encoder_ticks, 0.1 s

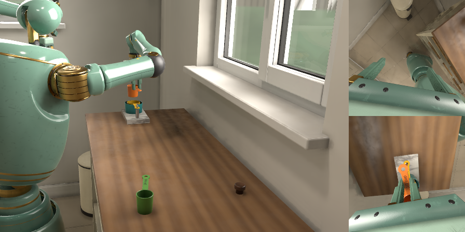R joints 111 19 -81 80 -131 127 137, 579 -83 159, -1 0 -100, -86 50 0, 15. L joints 21 135 14 129 164 -91 63, 366 303 246, 0 0 -100, 0 -100 0, 110. Torso joints 189. Base. Camera -610 -1194 541, 76 57 -30, 61 -79 3
3315,2264,1122,2955,552,3493,3603,15,2284,3585,2210,3513,3913,1017,2770,110,189,0,0,2048

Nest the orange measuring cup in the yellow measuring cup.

3302,2259,1129,2955,540,3493,3658,10,2284,3585,2210,3513,3914,1017,2770,110,189,0,0,2048
